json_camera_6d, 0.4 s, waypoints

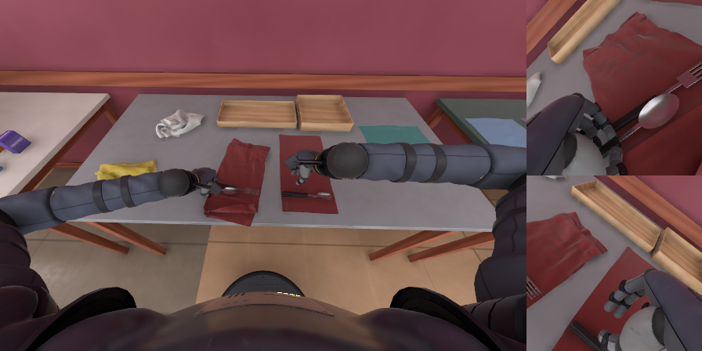R 108 3 554, -14 59 79, -11 -81 58, 23, tips 15 28 124, 24 66 126, 6 66 125, -10 40 66, -21 39 59. L -190 53 658, 0 59 81, -21 79 -58, 3, tips 18 -33 106, 18 -58 108, 7 -44 65, -10 -42 58, -22 -41 52. Base. Head 0 54. Camera 584, 0 -58 -81
{"right": {"position": [0.108, 0.003, 0.554], "rotation": [-0.984, 0.009, -0.179, -0.113, -0.806, 0.581], "gripper": 0.023, "thumb": [0.015, 0.028, 0.124], "index": [0.024, 0.066, 0.126], "middle": [0.006, 0.066, 0.125], "ring": [-0.010, 0.040, 0.066], "little": [-0.021, 0.039, 0.059]}, "left": {"position": [-0.190, 0.053, 0.658], "rotation": [0.978, 0.168, -0.122, -0.208, 0.791, -0.575], "gripper": 0.003, "thumb": [0.018, -0.033, 0.106], "index": [0.018, -0.058, 0.108], "middle": [0.007, -0.044, 0.065], "ring": [-0.010, -0.042, 0.058], "little": [-0.022, -0.041, 0.052]}, "base": [0.000, 0.000, 0.000], "head": [-0.001, 0.950]}

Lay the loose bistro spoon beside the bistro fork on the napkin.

{"right": {"position": [0.108, 0.003, 0.554], "rotation": [-0.984, 0.008, -0.180, -0.113, -0.806, 0.581], "gripper": 0.023, "thumb": [0.015, 0.027, 0.124], "index": [0.024, 0.066, 0.126], "middle": [0.006, 0.066, 0.125], "ring": [-0.010, 0.040, 0.066], "little": [-0.021, 0.039, 0.059]}, "left": {"position": [-0.132, 0.046, 0.665], "rotation": [0.963, 0.218, -0.156, -0.268, 0.781, -0.564], "gripper": 0.000, "thumb": [0.018, -0.036, 0.105], "index": [0.019, -0.055, 0.106], "middle": [0.007, -0.044, 0.065], "ring": [-0.011, -0.042, 0.057], "little": [-0.021, -0.041, 0.052]}, "base": [0.000, 0.000, 0.000], "head": [-0.001, 0.949]}
